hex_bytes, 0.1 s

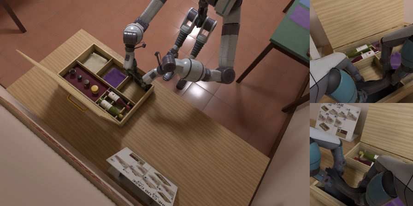R -46 1249 774, 32 94 -12, -49 6 -87, 0, tips 21 45 155, 30 65 156, 5 65 156. L 30 1248 717, -20 94 27, 70 -6 72, 0, tips 22 -48 152, 30 -68 153, 6 -69 153. Base. Camera 2197, 7 91 40, 100 -8 0

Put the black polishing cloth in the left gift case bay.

7F581E81081C7EE7FDFFF8008008008008008008008008007FA7DD816800800800FFF800800800800800800800800800800800800
